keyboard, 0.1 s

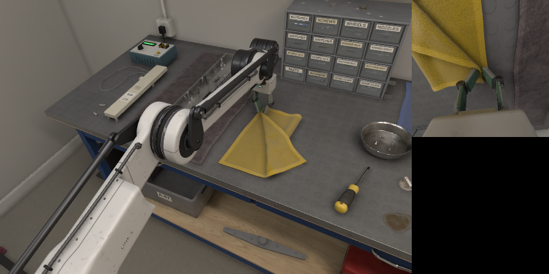R 133 746 899, 2 100 2, -83 0 55, 13. Camera 1671, -8 69 72, 99 11 0

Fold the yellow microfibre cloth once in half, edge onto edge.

> a1 r2 w1 z19
